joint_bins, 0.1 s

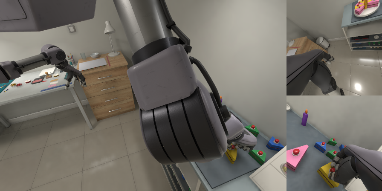R joints -36 31 78 -23 -24 87, 205 -545 68, 0 0 -100, 71 -70 0, 16, tips 15 32 125, 22 63 125, 5 62 125, -11 40 66, -27 37 59. L joints -46 13 135 6 -72 6, 167 305 212, -33 4 -94, -94 5 34, 96, tips 15 12 123, 26 -105 124, 5 -106 125, -16 -106 122, -40 -102 103. Torso joints 718. Base. Camera -237 -426 604, 68 44 -58, 47 -88 -11

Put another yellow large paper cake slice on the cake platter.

128 128 128 128 128 128 31 128 131 128 128 126 128 128 126 128 128 128 128 128 128 128 128 128 128 128 128 128 255 128 128 128 128 128 128 128 128 128 128 128 128 128 128 128 128 128 128 128
